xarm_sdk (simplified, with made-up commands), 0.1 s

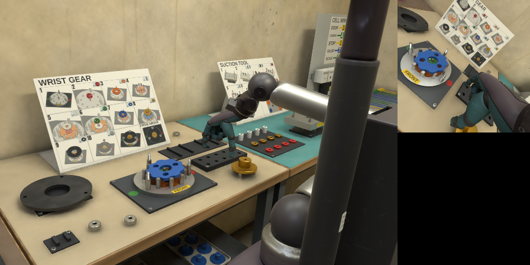R 396 -93 948, 0 2 -100, 99 15 1, 57, tips 15 -2 124, 15 96 125, 6 44 74, -10 40 66, -22 39 59. Base. Camera -242 604 1338, 68 -65 -34, -68 -73 5
arm.set_servo_cartesian([395.6, -93.0, 947.7, 179.7, -1.4, 98.4])
arm.set_gripper_position(508)
arm.move_thumb(15.2, -2.5, 123.9)
arm.move_index(14.8, 95.9, 125.3)
arm.move_middle(6.1, 43.8, 73.9)
arm.move_ring(-9.8, 40.3, 66.0)
arm.move_little(-21.6, 39.1, 59.3)
base.move(0.0, 0.0, 0.0)

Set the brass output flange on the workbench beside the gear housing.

arm.set_servo_cartesian([373.1, -141.3, 947.4, 180.1, -0.4, 80.9])
arm.set_gripper_position(512)
arm.move_thumb(15.2, -3.0, 123.5)
arm.move_index(14.8, 96.1, 125.2)
arm.move_middle(6.1, 43.4, 73.6)
arm.move_ring(-10.0, 40.1, 65.3)
arm.move_little(-20.9, 38.9, 58.5)
base.move(-0.1, 0.0, 0.0)
